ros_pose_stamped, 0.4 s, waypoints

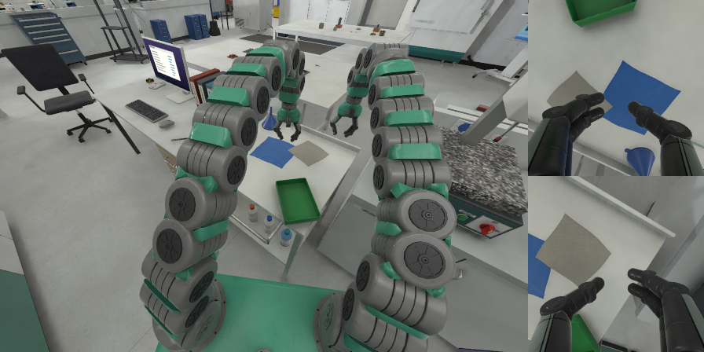R 767 -266 154, 0 0 -100, -3 -100 0, 32, tips 0 -25 145, 12 24 147, -12 24 147. L 700 -16 154, 4 -4 -100, 3 100 -4, 32, tips 0 25 146, 12 -24 146, -12 -24 146. Camera 28 9 639, 66 8 -75, 12 -99 0
right_pose: {position: {x: 0.7669, y: -0.2665, z: 0.1535}, orientation: {x: 1.000, y: -0.015, z: 0.000, w: 0.001}}
right_gripper: {position: 0.0319}
right_thumb: {thumb_x: 0.0000, thumb_y: -0.0250, thumb_z: 0.1453}
right_index: {index_x: 0.0115, index_y: 0.0240, index_z: 0.1466}
right_middle: {middle_x: -0.0115, middle_y: 0.0240, middle_z: 0.1466}
left_pose: {position: {x: 0.7002, y: -0.0155, z: 0.1538}, orientation: {x: 0.014, y: 0.999, z: -0.022, w: 0.019}}
left_gripper: {position: 0.0318}
left_thumb: {thumb_x: 0.0000, thumb_y: 0.0250, thumb_z: 0.1455}
left_index: {index_x: 0.0115, index_y: -0.0239, index_z: 0.1463}
left_middle: {middle_x: -0.0115, middle_y: -0.0239, middle_z: 0.1463}

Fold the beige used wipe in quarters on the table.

right_pose: {position: {x: 0.8064, y: -0.2315, z: 0.1086}, orientation: {x: 0.962, y: -0.273, z: 0.006, w: 0.000}}
right_thumb: {thumb_x: 0.0000, thumb_y: -0.0249, thumb_z: 0.1451}
right_index: {index_x: 0.0115, index_y: 0.0244, index_z: 0.1462}
right_middle: {middle_x: -0.0115, middle_y: 0.0244, middle_z: 0.1462}
left_pose: {position: {x: 0.7287, y: -0.0705, z: 0.1114}, orientation: {x: 0.272, y: 0.962, z: -0.022, w: 0.030}}
left_gripper: {position: 0.0320}
left_thumb: {thumb_x: 0.0000, thumb_y: 0.0251, thumb_z: 0.1451}
left_index: {index_x: 0.0115, index_y: -0.0243, index_z: 0.1464}
left_middle: {middle_x: -0.0115, middle_y: -0.0243, middle_z: 0.1464}
